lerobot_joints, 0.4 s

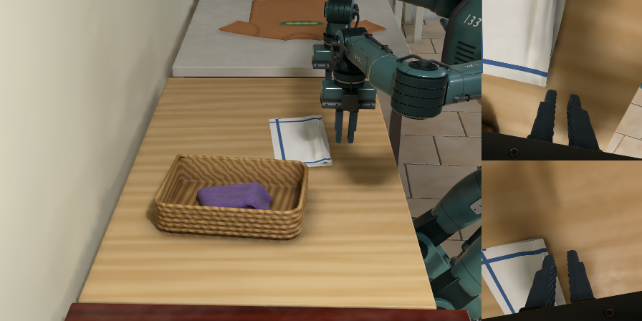R joints 97 35 -93 115 -86 88 -14, 396 -101 67, 4 0 -100, -100 -5 -4, 15. L joints 98 44 -95 120 94 -87 -11, 384 142 66, 3 0 -100, -100 -5 -3, 15. Torso joints 254. Base. Camera 507 1676 758, 6 -90 -44, -100 -6 -2
{"right_j1.pos": 97.3, "right_j2.pos": 35.5, "right_j3.pos": -93.3, "right_j4.pos": 114.9, "right_j5.pos": -86.4, "right_j6.pos": 87.7, "right_j7.pos": -13.6, "right_grip.pos": 14, "left_j1.pos": 98.4, "left_j2.pos": 43.7, "left_j3.pos": -94.6, "left_j4.pos": 120.2, "left_j5.pos": 94.0, "left_j6.pos": -87.4, "left_j7.pos": -10.7, "left_grip.pos": 13, "t1.pos": 254.0, "forward.pos": 0.0, "left.pos": 0.0, "turn_left.pos": 0.0}

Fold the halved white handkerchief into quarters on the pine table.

{"right_j1.pos": 98.7, "right_j2.pos": 35.0, "right_j3.pos": -93.4, "right_j4.pos": 112.7, "right_j5.pos": -83.1, "right_j6.pos": 88.4, "right_j7.pos": -15.4, "right_grip.pos": 14, "left_j1.pos": 99.2, "left_j2.pos": 43.0, "left_j3.pos": -93.7, "left_j4.pos": 117.9, "left_j5.pos": 97.1, "left_j6.pos": -89.2, "left_j7.pos": -12.4, "left_grip.pos": 13, "t1.pos": 254.0, "forward.pos": 0.1, "left.pos": 0.2, "turn_left.pos": 0.0}
